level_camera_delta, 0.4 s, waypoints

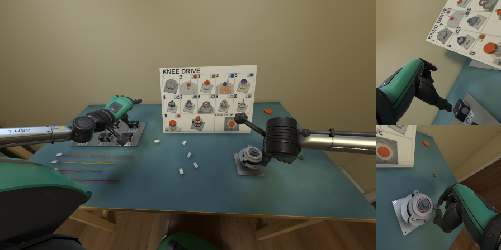R 248 383 230, 1 100 -1, 83 0 56, 3, tips 15 34 107, 18 58 108, 7 45 63, -10 43 56, -22 42 51. L -254 317 450, -7 70 71, -51 59 -63, 69, tips 15 12 123, 15 -101 125, 7 -43 75, -10 -40 66, -21 -39 60. Base. Head 22 36. Camera 450, -3 68 74, 100 5 0

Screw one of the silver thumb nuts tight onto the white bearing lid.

R498502507500493500502t499498500i500502500m500500500r500500500l500500500 L500501501500500500501t500500500i500496499m500500500r500500499l500500500 B500500500
